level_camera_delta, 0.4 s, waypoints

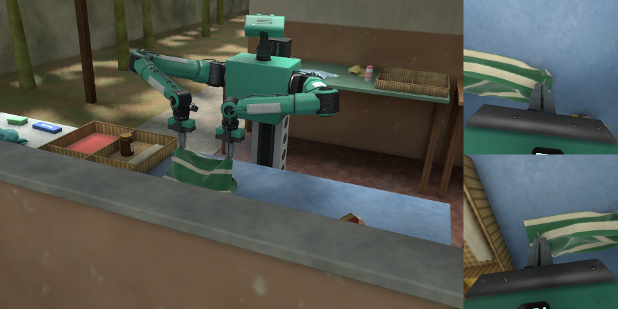R -195 767 1778, 1 100 0, 92 -1 -40, 3. L 10 769 1685, 0 100 0, 92 0 -40, 3. Base. Camera 903, 1 41 91, 100 -2 0

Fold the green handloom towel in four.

R499501499500500500501 L499501499500500500501 B500500500
